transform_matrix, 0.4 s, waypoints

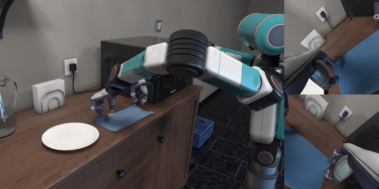R 577 121 47, 0 0 -100, 100 -9 0, 26, tips 15 27 122, 24 68 123, 6 68 123, -9 32 78, -18 32 70. L 596 344 48, 0 0 -100, -100 9 0, 33, tips 15 -24 122, 24 -71 123, 6 -71 123, -9 -31 78, -18 -32 70. Camera -8 1028 469, 50 -80 -34, -83 -55 6
right matrix: 0.088 0.996 -0.002 0.577 0.996 -0.088 -0.002 0.121 -0.003 -0.002 -1.000 0.047; gripper: 0.026; thumb: 0.015 0.027 0.122; index: 0.024 0.068 0.123; middle: 0.006 0.068 0.123; ring: -0.009 0.032 0.078; little: -0.018 0.032 0.070
left matrix: -0.092 -0.996 0.001 0.596 -0.996 0.092 -0.001 0.344 0.001 -0.001 -1.000 0.048; gripper: 0.033; thumb: 0.015 -0.024 0.122; index: 0.024 -0.071 0.123; middle: 0.006 -0.071 0.123; ring: -0.009 -0.031 0.078; little: -0.018 -0.032 0.070

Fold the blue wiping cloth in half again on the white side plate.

right matrix: 0.060 0.998 0.021 0.559 0.998 -0.060 -0.002 0.114 0.000 0.021 -1.000 0.091; middle: 0.007 0.068 0.123; ring: -0.009 0.031 0.078; little: -0.018 0.032 0.071
left matrix: 0.037 -0.999 0.001 0.598 -0.999 -0.037 -0.002 0.341 0.002 -0.001 -1.000 0.083; middle: 0.006 -0.071 0.122; little: -0.018 -0.033 0.070
